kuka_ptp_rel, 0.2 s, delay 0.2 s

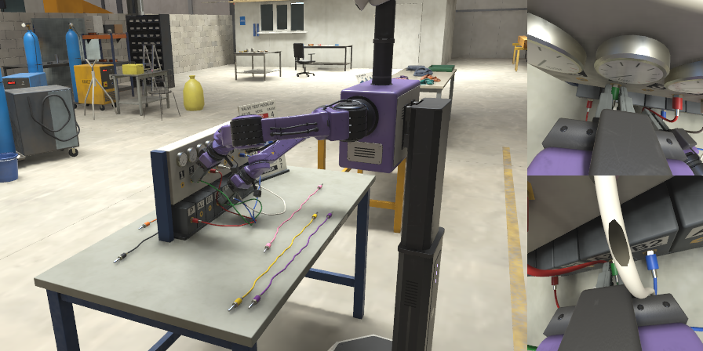R joints 72 6 73 65 25 43 -95, 632 80 71, 62 32 -72, 8 -93 -35, 15. L joints 89 46 76 97 30 66 -126, 652 210 202, 65 4 -76, 7 -100 0, 15. Torso joints 844. Base. Camera -369 1524 729, 47 -83 -30, -87 -49 -2

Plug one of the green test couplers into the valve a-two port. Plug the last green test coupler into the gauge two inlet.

R: PTP_REL {A1 0.00, A2 -0.05, A3 -0.04, A4 -0.30, A5 0.50, A6 -0.21, A7 -0.39}
R: GRIP(29.7)
L: PTP_REL {A1 -0.05, A2 -0.25, A3 0.02, A4 -0.28, A5 0.08, A6 -0.07, A7 -0.02}
L: GRIP(26.0)
SET_base({forward -0.3, left 0.0, turn_left 0.02})
